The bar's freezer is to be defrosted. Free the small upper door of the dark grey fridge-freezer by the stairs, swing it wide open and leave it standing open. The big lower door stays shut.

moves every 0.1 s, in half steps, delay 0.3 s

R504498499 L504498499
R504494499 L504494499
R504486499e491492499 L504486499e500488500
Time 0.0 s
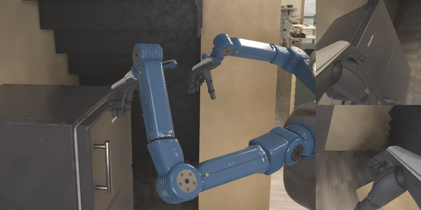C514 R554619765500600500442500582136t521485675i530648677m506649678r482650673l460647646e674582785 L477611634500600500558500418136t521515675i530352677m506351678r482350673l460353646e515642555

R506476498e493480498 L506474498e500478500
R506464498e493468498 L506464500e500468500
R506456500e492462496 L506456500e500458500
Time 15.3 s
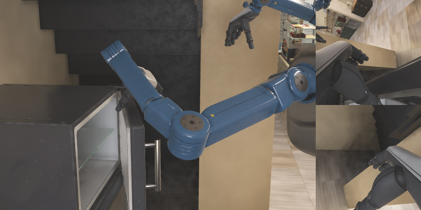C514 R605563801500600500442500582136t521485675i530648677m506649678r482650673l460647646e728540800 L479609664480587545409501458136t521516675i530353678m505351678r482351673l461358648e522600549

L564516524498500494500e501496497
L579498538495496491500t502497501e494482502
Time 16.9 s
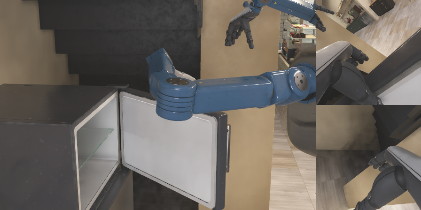C514 R605563801500600500442500582136t521485675i530648677m506649678r482650673l460647646e728539800 L528618702499596528425518436136t522516675i530353678m505351678r482350673l461358648e513573560

L541492577506484486500
L537490579506484486500
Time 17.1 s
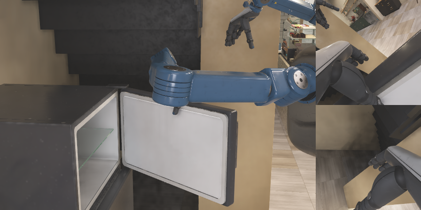C514 R605563801500600500442500582136t521485675i530648677m506649678r482650673l460647646e728540800 L534618710503596527429521432136t522514676i530353678m505351678r482350673l461358648e510564566

L536486583506484486500
L534484588506484486500
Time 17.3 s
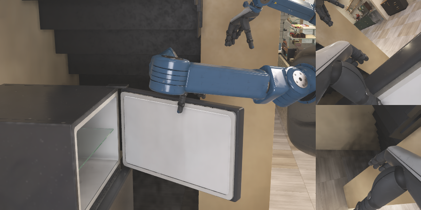C514 R605563801500600500442500582136t521485675i530648677m506649678r482650673l460647646e728540800 L538617718506596527434524428136t522516675i530353678m505351678r482350673l461358648e509558573

L530486589507484487500
L525490588507484487500
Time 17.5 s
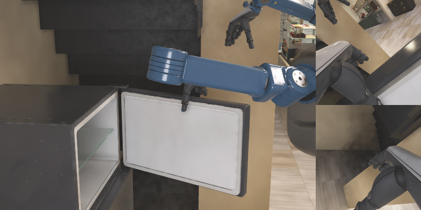C514 R605563801500600500442500582136t521485675i530648677m506649678r482650673l460647646e728540800 L542617725509596528440528425136t522516675i530353678m505351678r482350673l461358648e508552580

L522492585507484489500
L520492584507484489500t498497501
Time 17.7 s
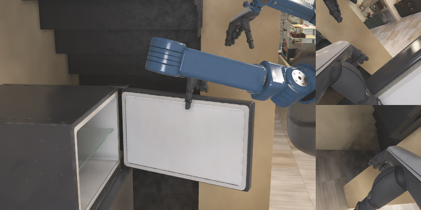C514 R605563800500600500442500582136t521485675i530648677m506649678r482650673l460647646e728539800 L545615734513595529446531422136t522516675i530353678m505351678r482350673l461358648e507546588

L518492585510484491500
L516490585510484491500
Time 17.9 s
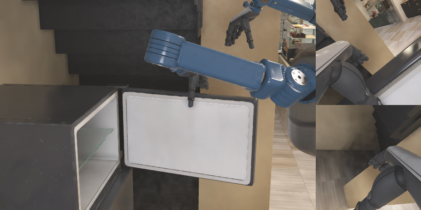C514 R605563801500600500442500582136t521485675i530648677m506649678r482650673l460647646e728539800 L548615743515594531452534419136t522516675i530353678m505351678r482350673l461358648e506542596

L513492584510484491500
L510492579508486491500t498496501
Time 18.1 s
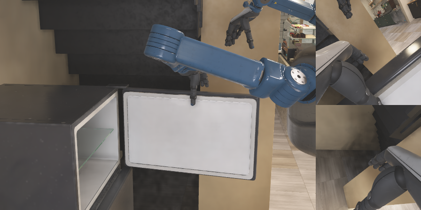C514 R605563801500600500442500582136t521485675i530648677m506649678r482650673l460647646e728539800 L550614752517593532457536417136t522517675i530353678m505351678r482350673l461358648e506539604

L507494569508486493500
L506492559508488493500
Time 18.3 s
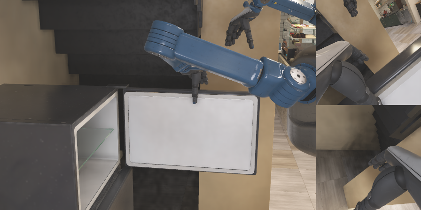C514 R605563801500600500442500582136t521485675i530648677m506649678r482650673l460647646e728539800 L551614760518592535463540416136t522516675i530353678m505351678r482350673l461358648e506537612

L502492547507490496500
L502492539507492496500
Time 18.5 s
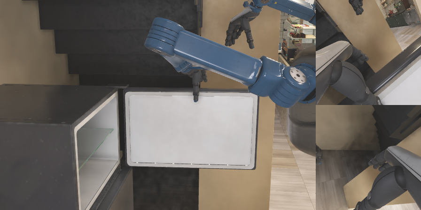C514 R605563801500600500442500582136t521485675i530648677m506649678r482650673l460647646e728539800 L552613769520590538469542415136t521516675i530353678m505351678r482350673l461358648e507535619

L497494532506494498500t500499500
L498496521504496499500t500499500
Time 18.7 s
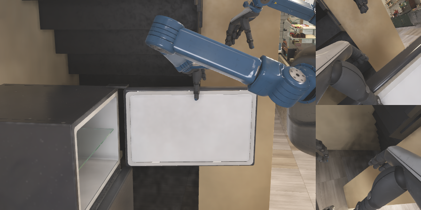C514 R605563801500600500442500582136t521485675i530648677m506649678r482650673l460647646e728539800 L552613775520589540474545414136t521514675i530353678m505351678r482350673l461358648e507534624

Lt500500501
Lt499500500
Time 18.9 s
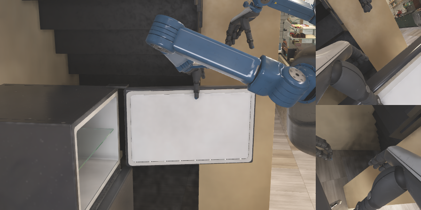C514 R606563801500600500442500582136t521485675i530648677m506649678r482650673l460647646e728539800 L552612780521588542477546414136t520514676i530353678m505351678r482350673l461358648e508534628

Lt500501500
hold
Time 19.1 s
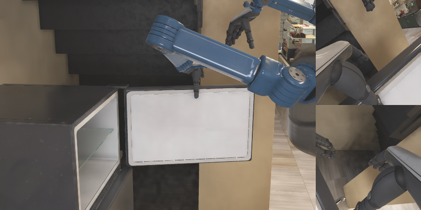C514 R606563801500600500442500582136t521485675i530648677m506649678r482650673l460647646e728539800 L552612783521588543479547414136t521514675i530353678m505351678r482350673l461358648e508534630

Lt501501500
hold
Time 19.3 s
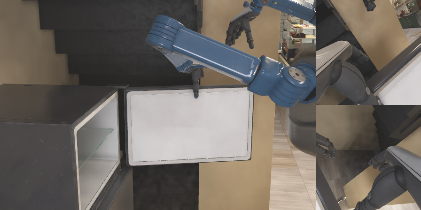C514 R606563801500600500442500582136t521485675i530648677m506649678r482650673l460647646e728539800 L552612783521588544479548415136t521514675i530353678m505351678r482350673l461358648e508534630

hold
L503500497
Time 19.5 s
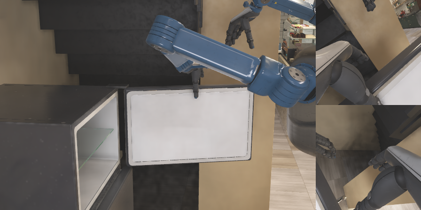C514 R606563801500600500442500582136t521485675i530648677m506649678r482650673l460647646e728539800 L552612783520588544479548415136t521515675i530353678m505351678r482350673l461358648e508534630

hold
hold
hold
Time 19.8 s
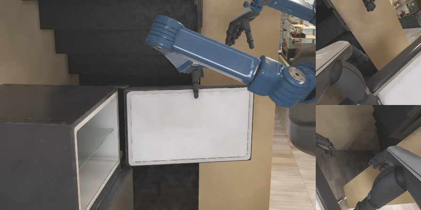C514 R606563801500600500442500582136t521485675i530648677m506649678r482650673l460647646e728539800 L552612783520587544479548415136t521516675i530353678m505351678r482350673l461358648e508534630

L502472493
L502444487
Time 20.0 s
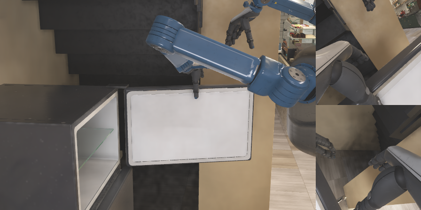C514 R606563801500600500442500582136t521485675i530648677m506649678r482650673l460647646e728539800 L552612783520587544479548415136t521516675i530353678m505351678r482350673l461358648e508535630

L506414479e511472474
L513404473e514466471
L518402469e515466468
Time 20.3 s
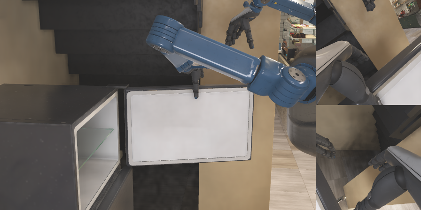C514 R605563801500600500442500582136t521485675i530648677m506649678r482650673l460647646e728539800 L552611783521588544479548415136t521516675i530353678m505351678r482351673l461358648e508534630

L522408464e515468466
L533422452e519464459
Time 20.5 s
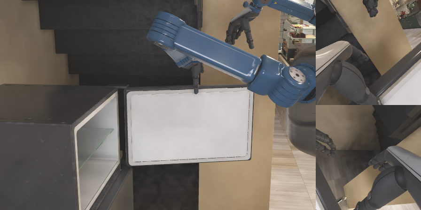C514 R605563801500600500442500582136t521485675i530648677m506649678r482650673l460647646e728539800 L551603781521587544479548415136t521516675i530353678m505351678r482350673l461358648e509530626

L544434438
L551452428
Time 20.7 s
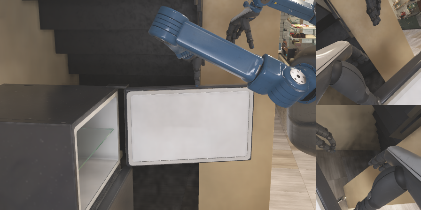C514 R606563801500600500442500582136t521485675i530648677m506649678r482650673l460647646e728539800 L553593778520587544479548415136t521516675i530353678m505351678r482350673l461358648e511526622

L552464425
L549478435
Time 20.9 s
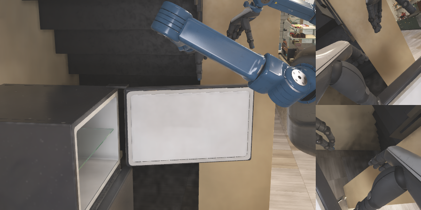C514 R606563801500600500442500582136t521485675i530648677m506649678r482650673l460647646e728539800 L555585774520587544479548415136t521516675i530353678m505351678r482350673l461358648e514521616

L541486450
L527496471
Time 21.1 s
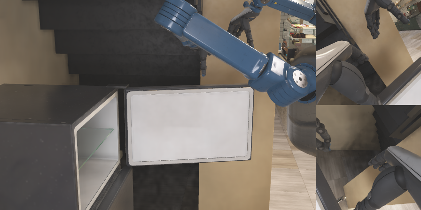C514 R605563801500600500442500582136t521485675i530648677m506649678r482650673l460647646e728539800 L560580767520587545479548415136t521516675i530353678m505351678r482350673l461358648e517516610

hold
hold
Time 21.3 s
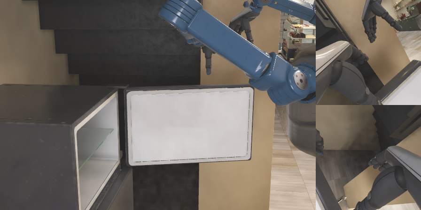C514 R606563801500600500442500582136t521485675i530648677m506649678r482650673l460647646e728539800 L565577760520587545479549415136t521516675i530353678m505351678r482350673l461358648e520512603

hold
hold
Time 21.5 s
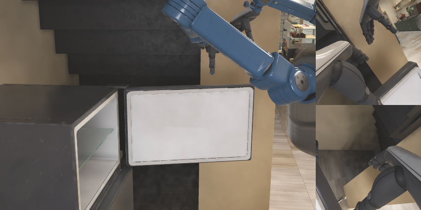C514 R606563800500600500442500582136t521485675i530648677m506649678r482650673l460647646e728539800 L568577757520587545479549415136t521516675i530353678m505351678r482350673l461358648e522510601

hold
hold
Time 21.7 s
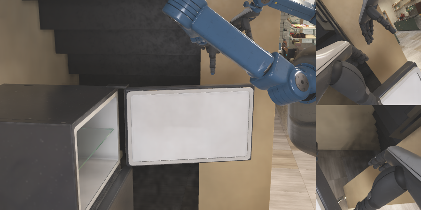C514 R606563801500600500442500582136t521485675i530648677m506649678r482650673l460647646e728540800 L568577757520587544479548415136t521516675i530353678m505351678r482350673l461358648e522510601

hold
hold
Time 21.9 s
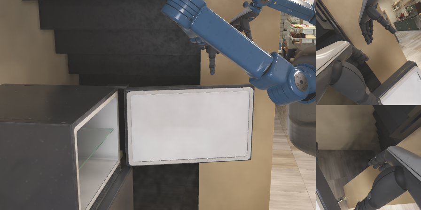C514 R605564801500600500442500582136t521485675i530648677m506649678r482650673l460647646e728540800 L567577757520588544479548415136t521516675i530353678m505351678r482350673l461358648e522511601

hold
hold
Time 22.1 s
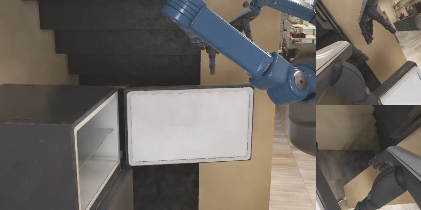C514 R605563801500600500442500582136t521485675i530648677m506649678r482650673l460647646e728539800 L567577757520588544479548415136t521516675i530353678m505351678r482350673l461358648e522511601

hold
hold
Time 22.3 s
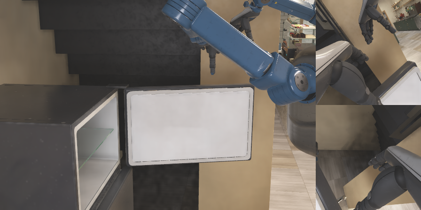C514 R606563800500600500442500582136t521485675i530648677m506649678r482650673l460647646e728539800 L568577757520587544479548415136t521516675i530353678m505351678r482350673l461358648e522511601

hold
hold
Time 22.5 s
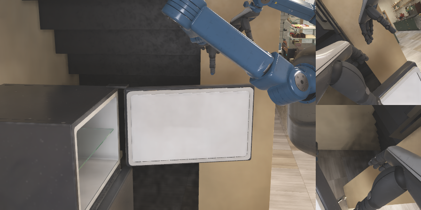C514 R606563801500600500442500582136t521485675i530648677m506649678r482650673l460647646e728539800 L568577757520588544479548415136t521516675i530353678m505351678r482350673l461358648e522511601

hold
hold
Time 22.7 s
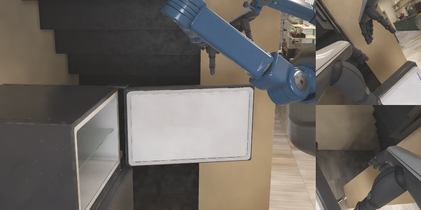C514 R605563801500600500442500582136t521485675i530648677m506649678r482650673l460647646e728539800 L567577757520588544479548415136t521516675i530353678m505351678r482350673l461358648e522511601

hold
hold
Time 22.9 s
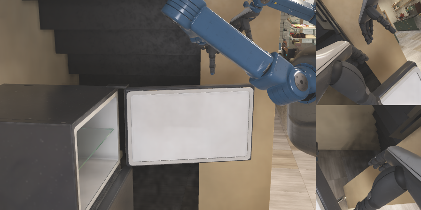C514 R606563801500600500442500582136t521485675i530648677m506649678r482650673l460647646e728539800 L568577757520587544479548415136t521516675i530353678m505351678r482350673l461358648e522511601

done
